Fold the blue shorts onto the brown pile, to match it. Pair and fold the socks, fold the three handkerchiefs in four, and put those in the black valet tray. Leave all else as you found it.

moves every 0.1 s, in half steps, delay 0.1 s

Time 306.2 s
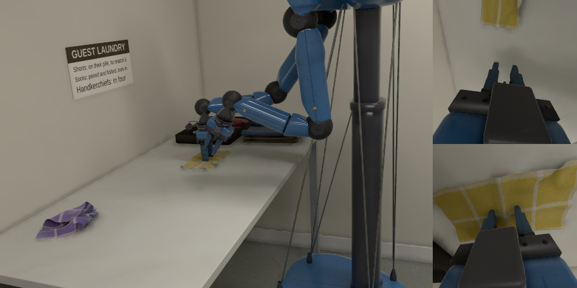C516 R479653737500600500463500407036e559585742 L484627679457586527580550467028e582601641

hold
hold
R502506500500500500492
hold
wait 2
R502506502500500498492
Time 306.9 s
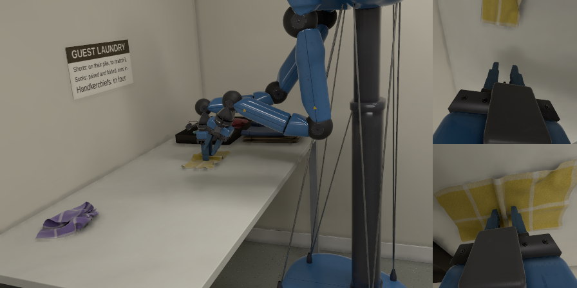C516 R479653737500600500463500407028e559586742 L484627679457586527580550467028e582601641

hold
R500506500500500500500
hold
R502506500500500500493
hold
hold
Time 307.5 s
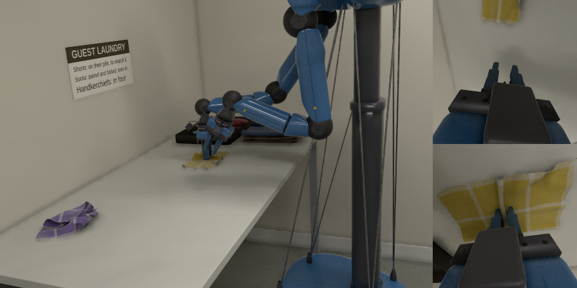C516 R479653737500600500463500407015e559585742 L484627679457586527580550467028e582601641

hold
R502506502500500500493
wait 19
R502508502
hold
hold
R502506502
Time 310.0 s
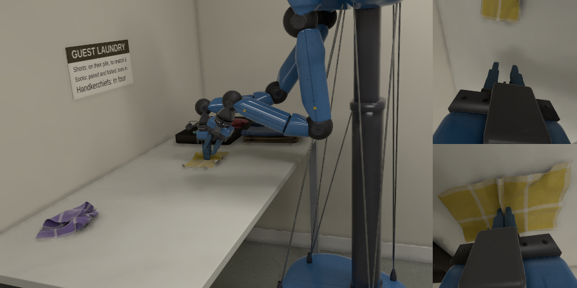C516 R479653737499600500463500407006e559586742 L484627679457586527580550467028e582601641

hold
hold
R502508500
hold
R502506502
hold
R502506502500500498495
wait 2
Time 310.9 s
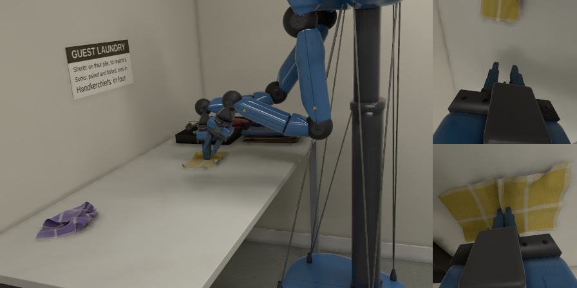C516 R479653737500600500463500407006e559585742 L484627679457586527580550467028e582601641

hold
hold
hold
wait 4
R500488500
R502472500
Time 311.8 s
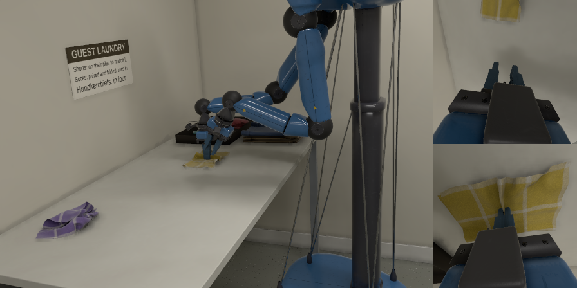C516 R479653737500600500463500407002e559585742 L484627679457586527580550467028e582601641

R502454500
R502440502502502500500
R502430502503506504500
R500428502504510509500
R499430506505516513500
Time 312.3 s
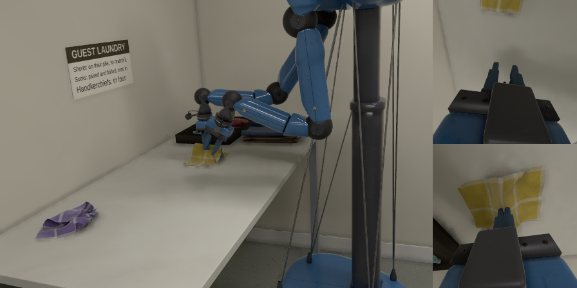C516 R480640737499600501461500408002e560586742 L484627679457586527580550467028e582601641

R498432509506520517500
R496442511506522521500
R495452515506522521500
R496464519502524520500
R492472522498524519500
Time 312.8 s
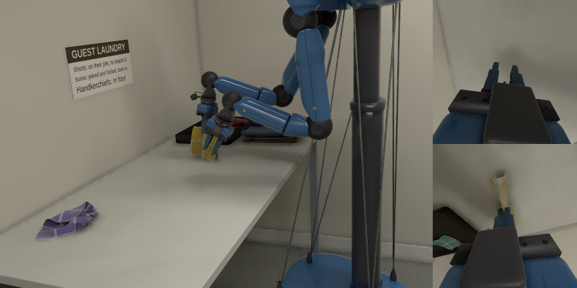C516 R479623740482598508445496417002e565590741 L484627679457586527580550467028e582601641

R492476528495524517500
R491478535495526517500
R490480539495526517500
R490482543497526517500
R489482547497526517500
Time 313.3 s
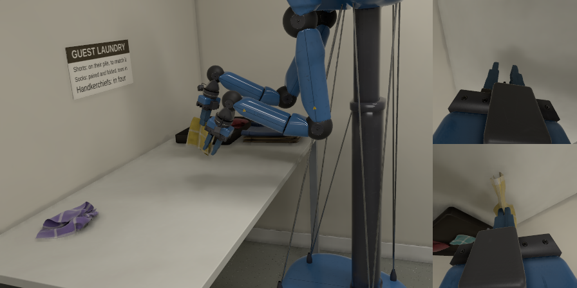C516 R477616748468594510428482433002e569592744 L484627679457586527580550467028e582601641

R488484550496526519500
R486486552496526519500
R484488552497524517500
R485490554497524517500
R485492556496526519500
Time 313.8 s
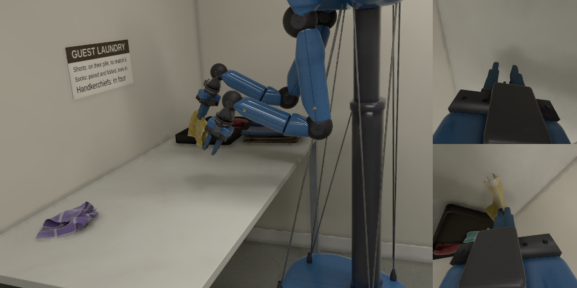C516 R473612762455588516418467453002e571593748 L484627679457586527580550467028e582601641

R483494557494524520500
R482494561491522518500
R479492566490522519500
R476494570490520520500
R475496575490520520500
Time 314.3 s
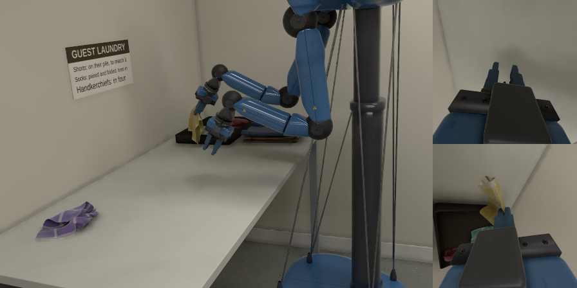C516 R468610779445581521417450475002e572593752 L484627679457586527580550467028e582601641

R475496575490520519500
R473494577490520519500
R471494579490522520500
R471496579490522520500
R469498576490520519500
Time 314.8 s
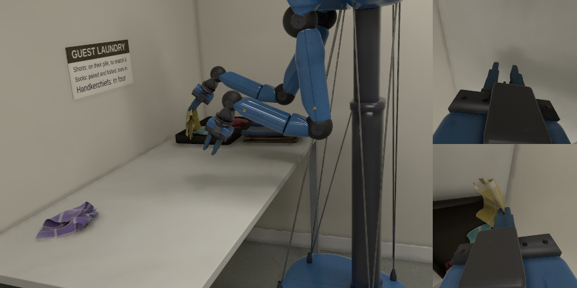C516 R460609800436572525425434497002e569590760 L484627679457586527580550467028e582601641

R470500574491516516500
R470500572493512516500
R470504572493512514500
R469508570493510514500
R468510564493508514500
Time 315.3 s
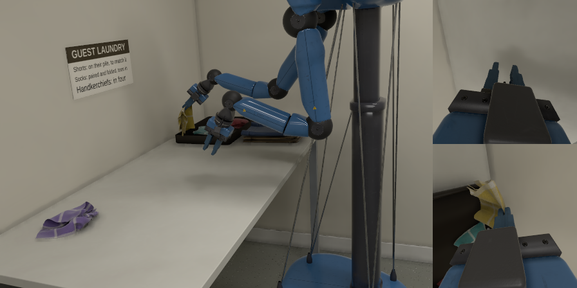C516 R452609819430565529436424512002e563585769 L484627679457586527580550467028e582601641

R471510559494508511500
R479508545495506507500
R486506530497504505500
R493502514
hold
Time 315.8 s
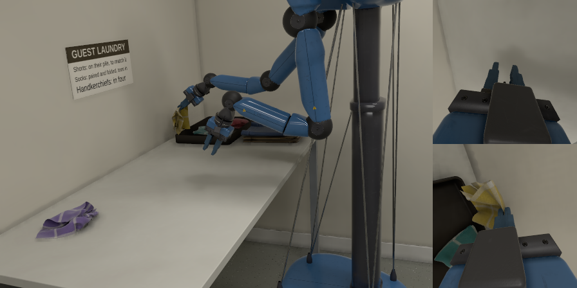C516 R444612835426559531445420522002e557577777 L484627679457586527580550467028e582601641

hold
hold
hold
hold
hold
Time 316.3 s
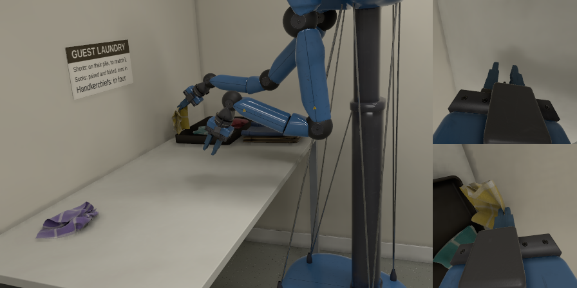C516 R444612836425559531445419522002e556576777 L484627679457586527580550467028e582601641

hold
hold
hold
hold
hold
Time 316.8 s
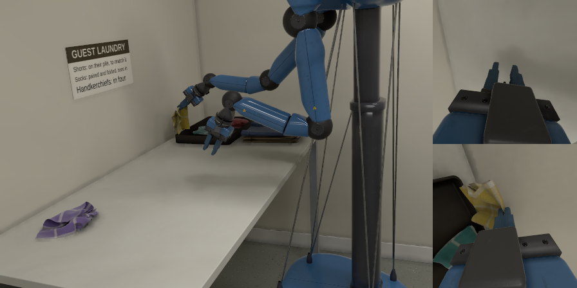C516 R444612836425559531445419522002e556576777 L484627679457586527580550467028e582601641

hold
hold
hold
R498508500500500502500
R496518503
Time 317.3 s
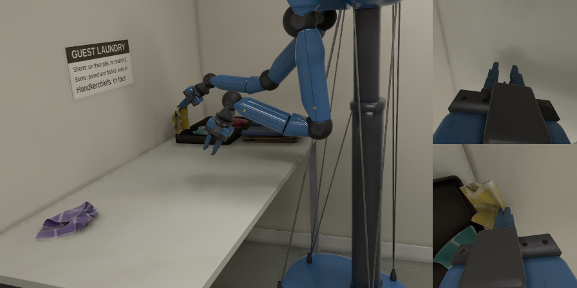C516 R444612836425559531445419522002e556576777 L484627679457586527580550467028e582601641

R496526503501500504500
R498532500501500504500
R513534493501500504500
R526532488
R534530487
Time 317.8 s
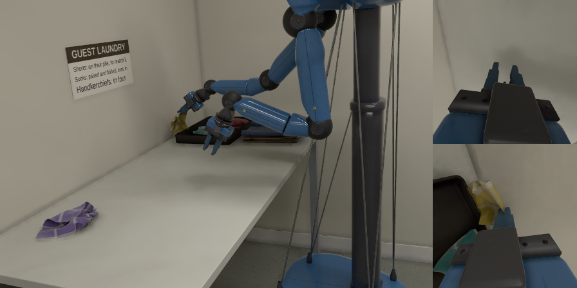C516 R444620836424557531448418521002e557577777 L484627679457586527580550467028e582601641

R538526484
R540524484500500498500
R538522484499500496500
R536524484497500496500
R534526485497500496500
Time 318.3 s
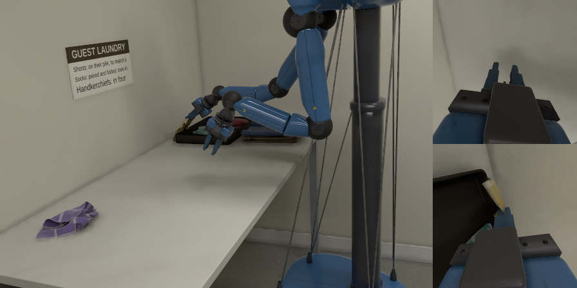C516 R454627832424558531447418522002e566586772 L484627679457586527580550467028e582601641

R534528485499500496500
R534530487499500496500
R532532487497500495500
R530532488497500495500
R530534488499500494500
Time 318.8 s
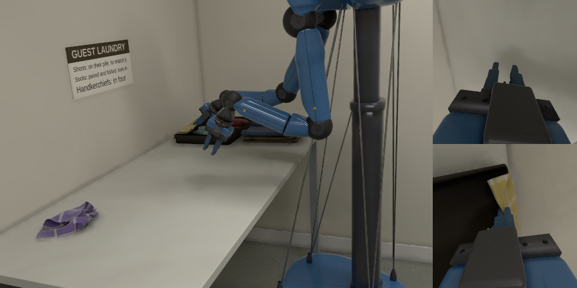C516 R464635828427561530443421523002e574591768 L484627679457586527580550467028e582601641

R528534488499500494500
R526532488497500495500
R523528491497500496500
R519524494499500496500
R513516495499500496500
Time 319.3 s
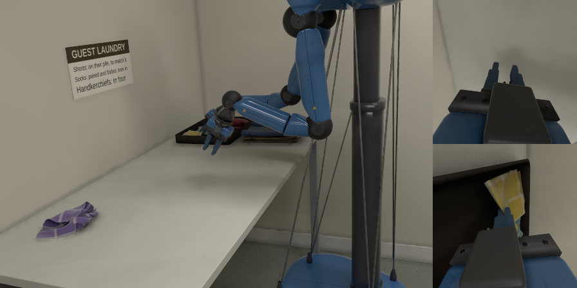C516 R471644825430565528439424525002e579593765 L484627679457586527580550467028e582601641

R505508497
hold
hold
hold
R504502499
R506504499
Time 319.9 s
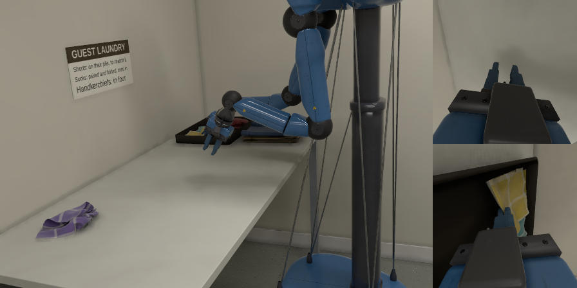C516 R473647824431567528438426525002e579594765 L484627679457586527580550467028e582601641

R507504496
R507504496
R507504496498500500500
R505504497
R504504499
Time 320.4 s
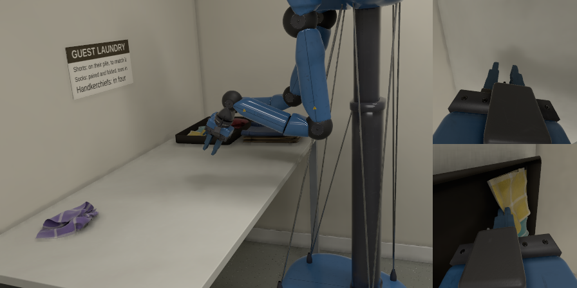C516 R475648824431567528438426525002e581595764 L484627679457586527580550467028e582601641

hold
hold
hold
R500496500500500500514
R500494500500500500518
R500492500
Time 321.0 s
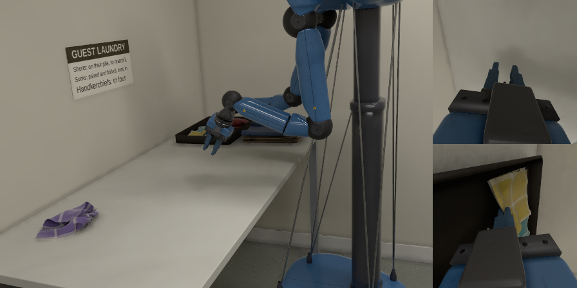C516 R475648824431567528438426526002e581595764 L484627679457586527580550467028e582601641

R500492500
R500494498
R504494497
R513496495
R525496491
